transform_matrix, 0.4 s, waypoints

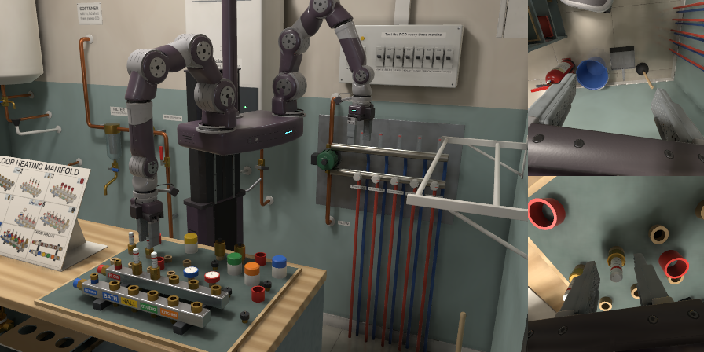R 52 -464 929, 0 1 -100, 100 -3 0, 44. L 323 257 1154, 0 0 -100, 0 100 0, 94. Base. Camera 1166 -1248 1505, -62 73 -28, 76 65 0
right matrix: 0.035 0.999 -0.001 0.052 0.999 -0.035 0.008 -0.464 0.008 -0.002 -1.000 0.929; gripper: 0.044
left matrix: -1.000 0.000 -0.001 0.323 0.000 1.000 0.000 0.257 0.001 0.000 -1.000 1.154; gripper: 0.094
base: 0.000 0.000 0.000

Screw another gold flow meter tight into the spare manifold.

right matrix: 0.035 0.999 0.002 0.052 0.999 -0.035 -0.002 -0.463 -0.002 0.002 -1.000 0.900; gripper: 0.004
left matrix: -1.000 0.000 -0.002 0.323 0.000 1.000 -0.001 0.257 0.002 -0.001 -1.000 1.154
